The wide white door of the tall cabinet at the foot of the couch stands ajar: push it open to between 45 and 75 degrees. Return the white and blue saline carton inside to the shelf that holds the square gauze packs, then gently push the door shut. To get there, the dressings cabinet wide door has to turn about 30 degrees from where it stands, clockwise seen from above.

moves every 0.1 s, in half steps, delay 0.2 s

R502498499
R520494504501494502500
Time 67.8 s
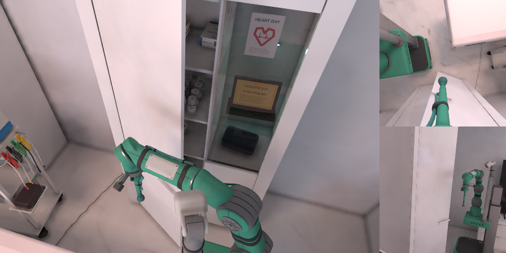C547 R456753384501600501404501528040e538670333

R550490512502484504500
R577482519503474505500
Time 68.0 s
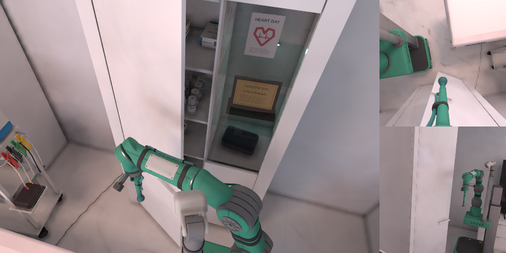C547 R457753384501600501403501526040e539670333

R594476522503468507500
R603476523505464506500
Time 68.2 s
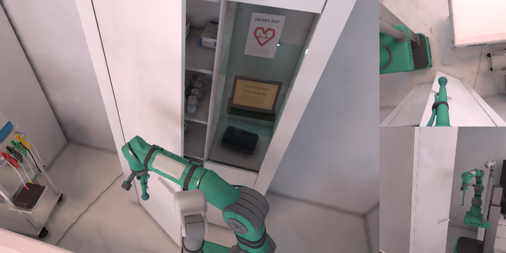C547 R465752386498600502401498517040e545669329

R605478517505464506500
R605480517505464506500
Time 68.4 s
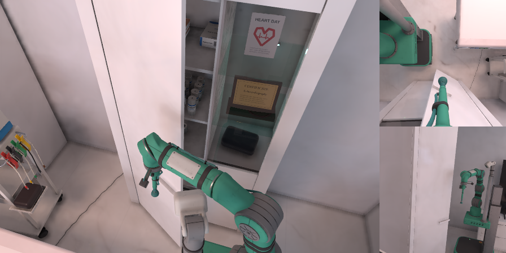C547 R476749389494600503400494503040e553668324

R606478519504464505500
R601478523504464505500
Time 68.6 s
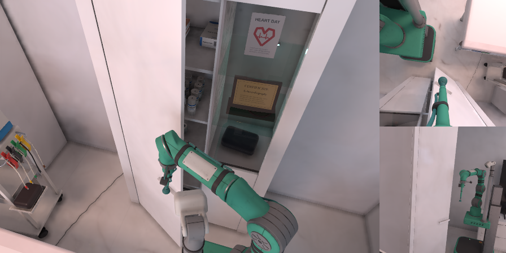C547 R488747390490599504401491490040e559669317

R594480527504466505500
R586480533507466506500
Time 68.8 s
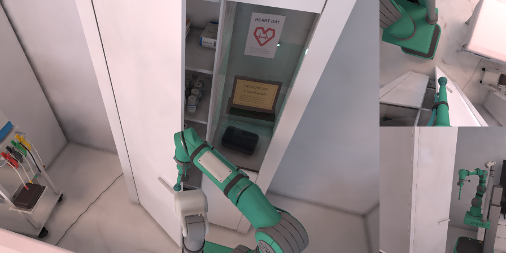C547 R499745393487599504404488476040e562669311

R571476538508464507500
R553470544506464508500
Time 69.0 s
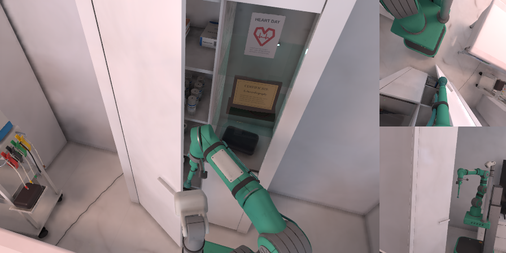C547 R508743396483598504408486464040e561670307

R536468549507466510500
R515468557508466512500
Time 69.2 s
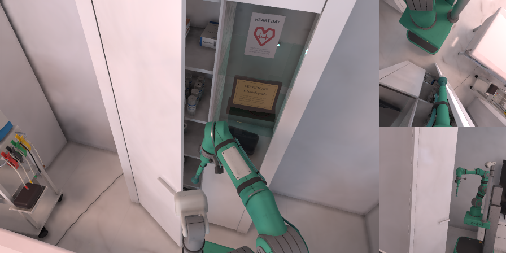C547 R514740401478598504414483451040e558669307

R495468560507468515500
R476468566508468516500
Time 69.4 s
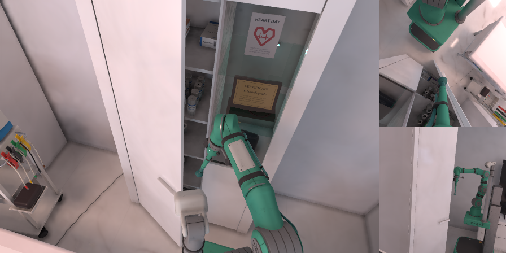C547 R517736407473596504422480440040e556668311

R462468575508468518500
R456468576509470520500
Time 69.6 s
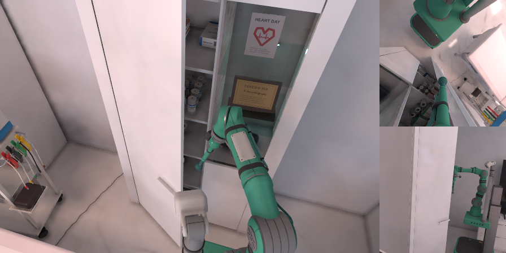C547 R514733414467594502432477431040e554668319

R455470574507470521500
R455468560509472520500
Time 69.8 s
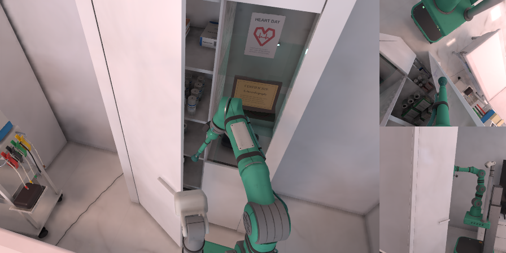C547 R509730422460592500442475423040e553668329

R451472538509474515500
R450472506513476509500
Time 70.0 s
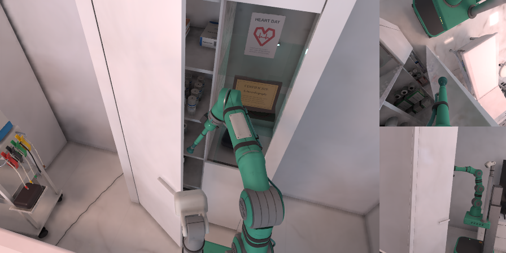C547 R504727430454589497453473416040e552668338

R452478478513478505500
R451478457514480502500
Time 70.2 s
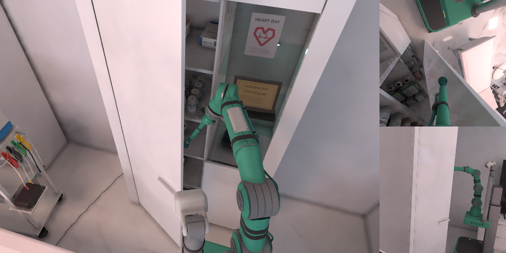C547 R499724431451587497462475411040e551669341

R444480447515478500500
R431478437517474499500
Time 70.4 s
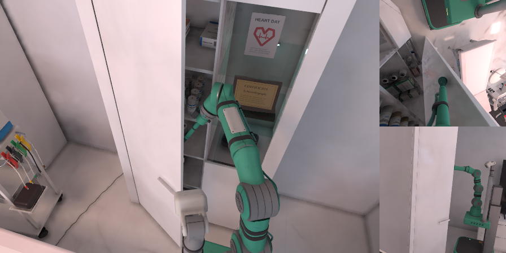C547 R494722427451587497469480407040e550668337

R425478433519472498500
R421476435522472499500
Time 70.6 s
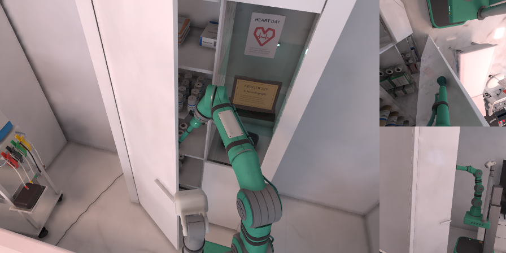C547 R486720421452588498478486403040e551668333

R418480443522470499500
R420480451519472498500
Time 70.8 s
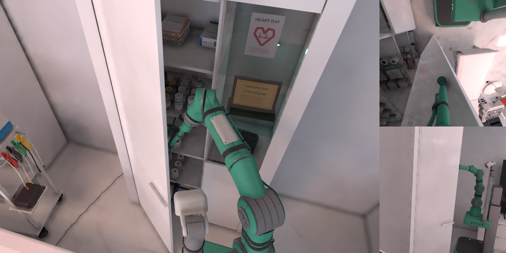C547 R478718414453588500489494401040e551667328

R423478458515474500500
R432478463513478500500
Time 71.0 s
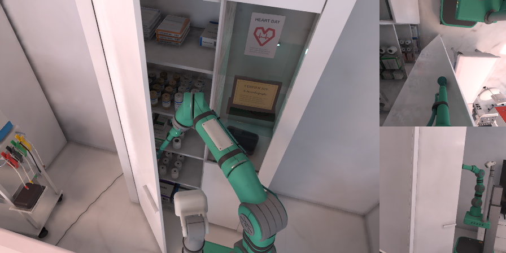C547 R469716408455589502500502400040e551667327

R442484470513480500500
R457488478510484502500
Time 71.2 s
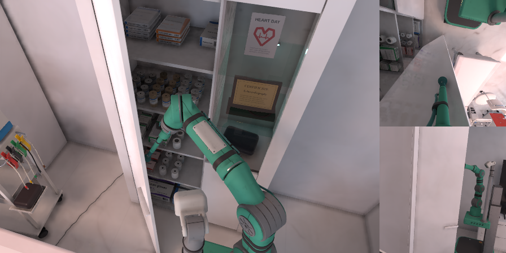C547 R461714404455589503508508401040e550667328

R480492490505492502500
hold
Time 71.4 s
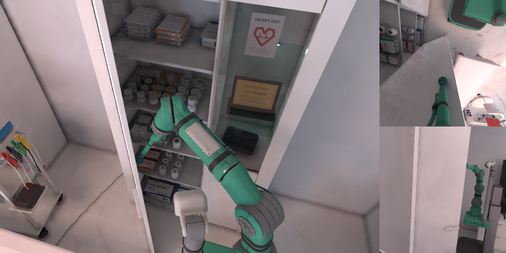C547 R455713401455589504515512402040e549667328

hold
hold
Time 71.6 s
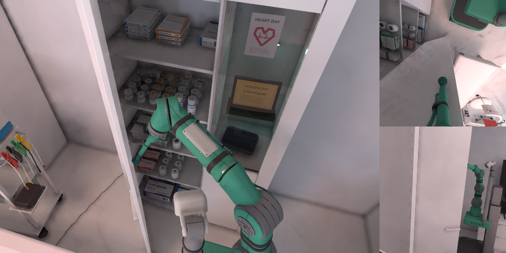C547 R455712401455589504516513402040e549667328

hold
hold
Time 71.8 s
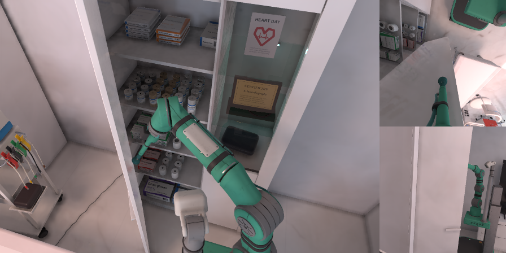C547 R455712401454589504515512402040e549667328

R504498500
hold
hold
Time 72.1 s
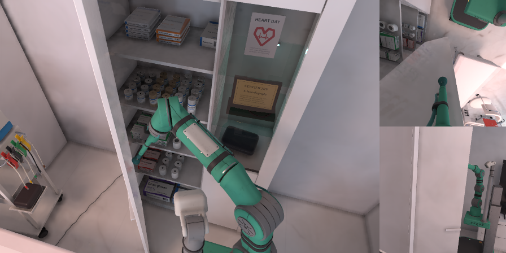C547 R455712401454589504515512402040e549667328

hold
R517490512506498493500
R533480524512494483500
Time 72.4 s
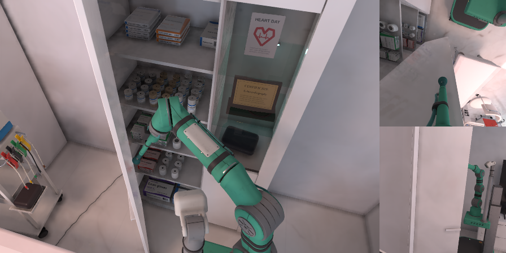C547 R455712401454589504515512402040e549667328

R545472536518490476500
R552470542520488473500
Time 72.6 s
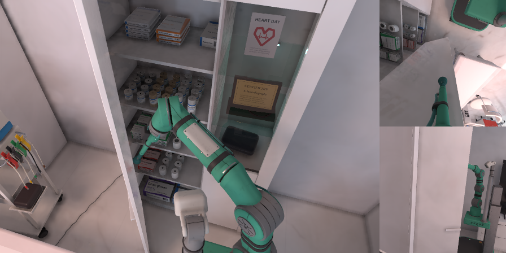C547 R457711403457590506517515403040e549667329

R553468544522488472500
R552468544522488472500
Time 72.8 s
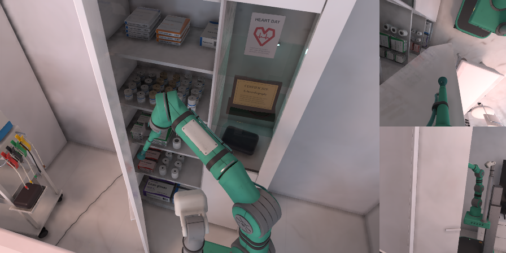C547 R462708407466593511523520405040e547667331

R551468543522488472500
R552468542523488469500
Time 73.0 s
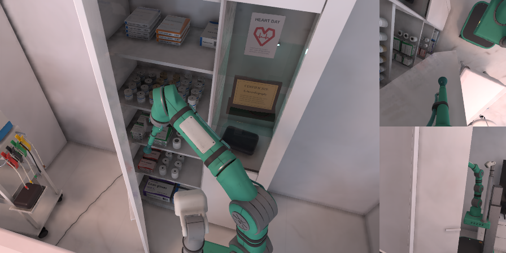C547 R468704412474595517529525408040e545668333

R552468544523488469500
R550468545524490471500
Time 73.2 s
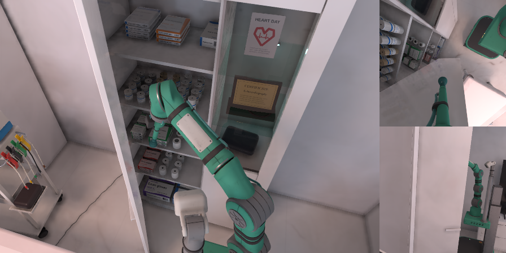C547 R474701417483596524537529412040e543668334

R552468544524490471500
R553468544522488472500
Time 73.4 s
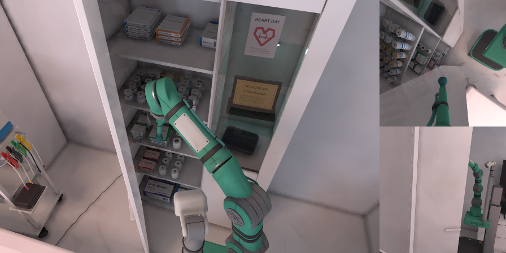C547 R479698422493595532544532416040e542668335

R554472545522488472500
R555474547524488471500
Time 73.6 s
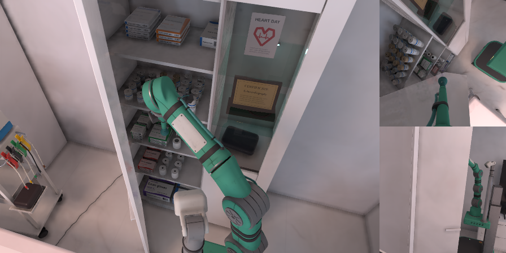C547 R484694427501592540551534421040e542668335

R553474548523488469500
R554472550523488469500
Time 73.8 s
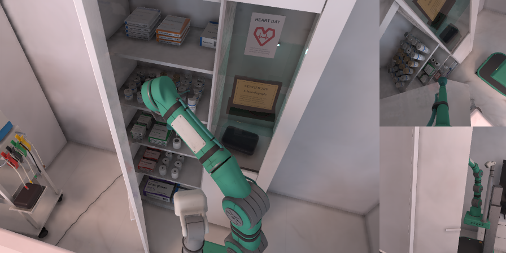C547 R490691432508588547558535426040e543668334

R551470549524488471500
R551468547525488473500
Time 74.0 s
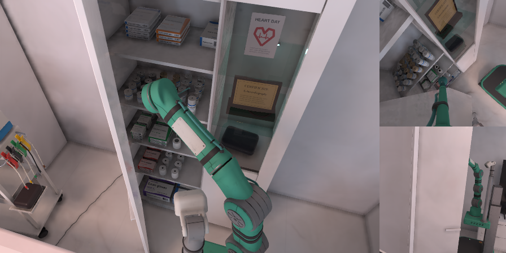C547 R496688438515582555565533432040e544668333

R552470546524488471500
R552470544524488471500
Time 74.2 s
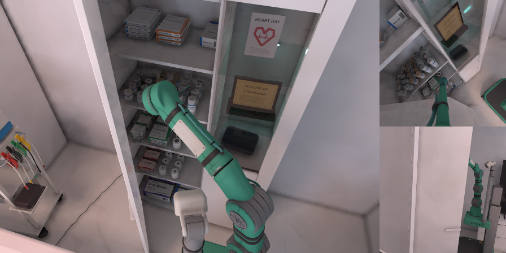C547 R501685443521575563572532438040e546667331

R545468545522488472500
R538462544522488472500
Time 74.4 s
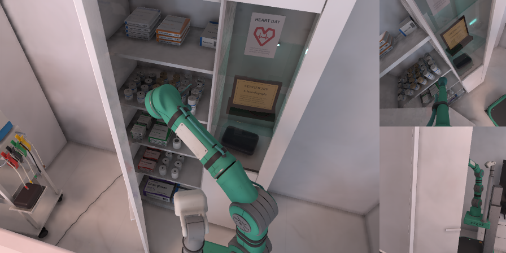C547 R507682448525567570578529444040e548667329

R525456539524488471500
R513448533525488473500
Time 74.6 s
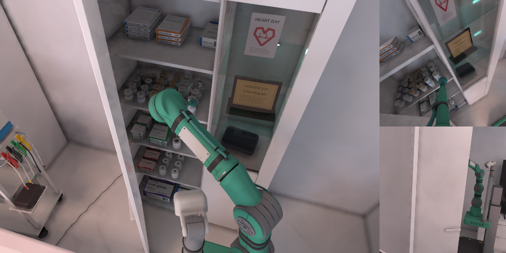C547 R511678453529558576583525450040e550667328

R504442531523488474500
R496436529522488472500
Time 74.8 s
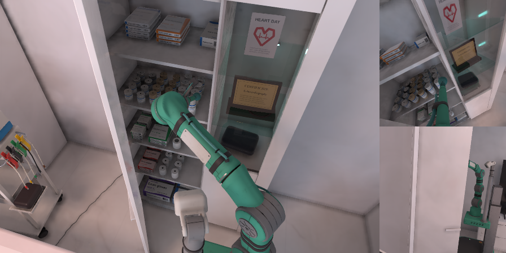C547 R513673457531548582588520456040e551667327

R484428523524486471500
R474426519523486474500
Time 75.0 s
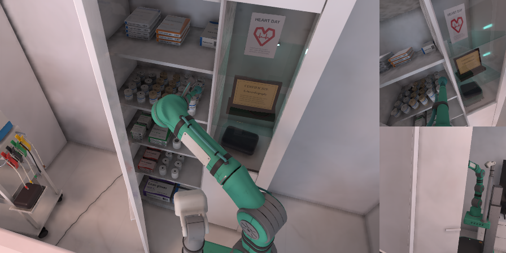C547 R513667461531538587591514461040e551667326

R471434513520488477500
R475448512517492483500
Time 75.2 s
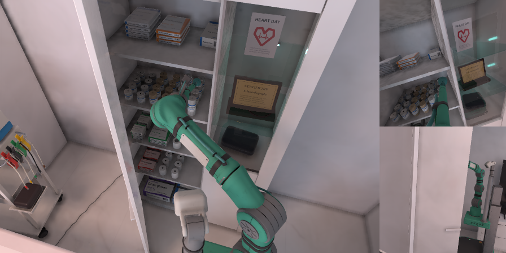C547 R510659463530527591594507467040e550667327

R486468509509496491500
R495486504505498496500
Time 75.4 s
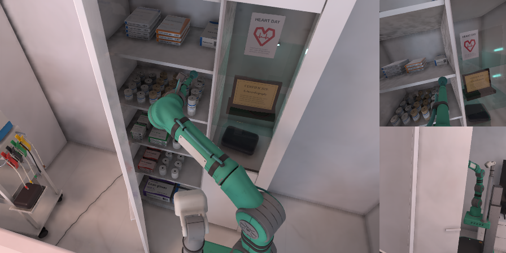C547 R507652464528519594596502471040e549667327

hold
R502496499
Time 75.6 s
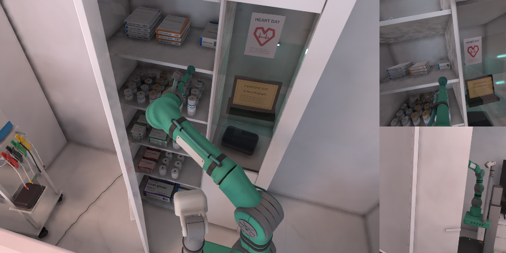C547 R506650465528516595596500472040e549667328

hold
hold
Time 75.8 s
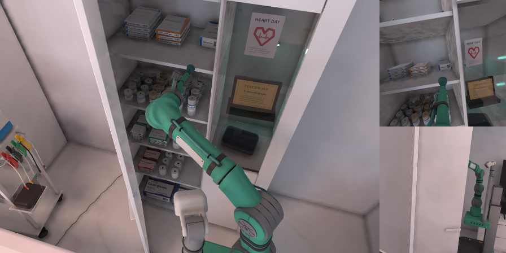C547 R506649465528515595596500472040e549667328

R514498525
R525496550498500501500
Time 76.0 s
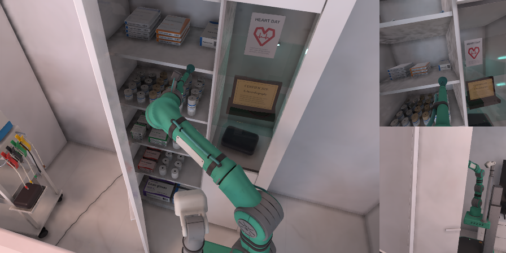C547 R505649465527515595596500472040e549667328

R533498575496502502500
R536498587
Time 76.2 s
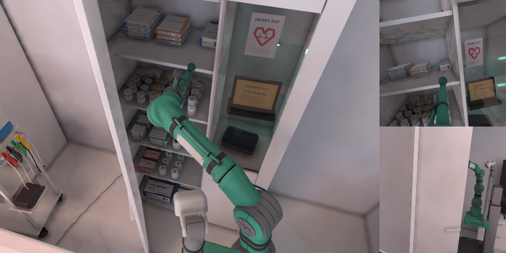C547 R508649470528516595596500472040e548667330

R537500593498502501500
R538496591
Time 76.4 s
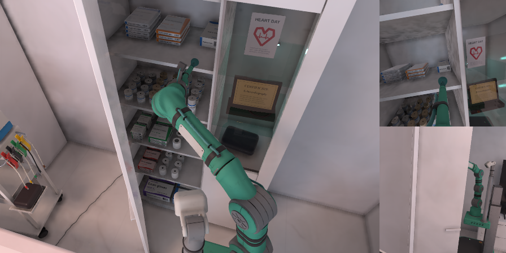C547 R511649480528517594596500471040e544668335

R535500590500502500500
R533504586
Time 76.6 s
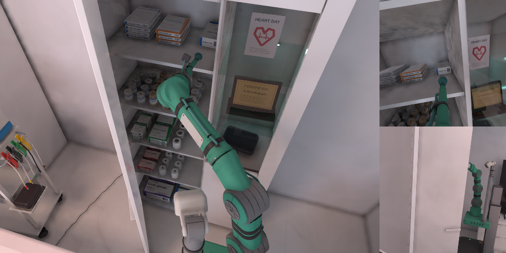C547 R515649490529518594596500471040e541669342

R527508571500500500500
R521506550
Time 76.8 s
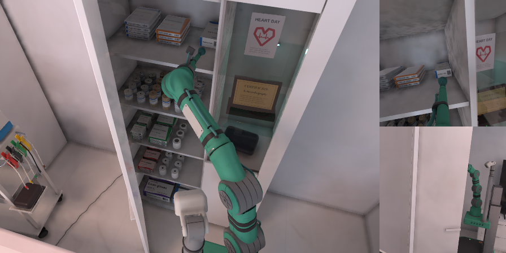C547 R518650500530519594595500470040e539671350

R512502525
R507502510
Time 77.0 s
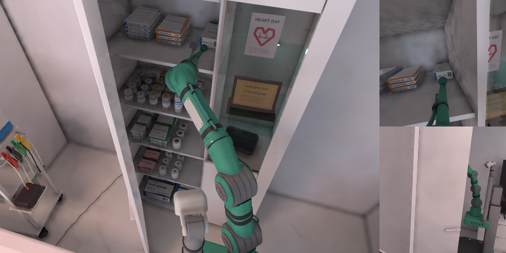C547 R521651506530519594595500470040e538673355

hold
hold
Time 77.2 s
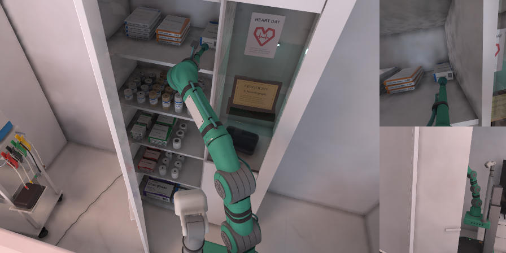C547 R521651507530519594595500470040e538673355

hold
hold
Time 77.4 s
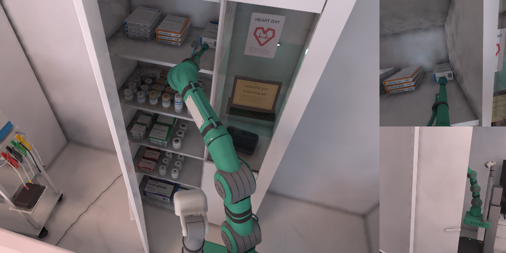C547 R521651507529519594595500470040e538673355

hold
R501498497
hold
R503498497
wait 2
